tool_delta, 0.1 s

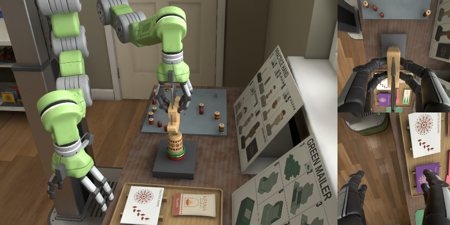R -250 636 639, 0 100 1, 94 1 -33, 126, tips 18 -74 147, 18 74 147, -18 74 147, -18 -74 147. L -9 551 917, 0 100 1, 99 0 -15, 19, tips 19 16 146, 18 -19 146, -18 -18 146, -18 17 145. Base. Camera 771, -2 53 85, 100 5 0

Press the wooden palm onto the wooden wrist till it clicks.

R500500500i500500500m500500500 L500500511500500500485t500475487i500539477m500538478r500465480
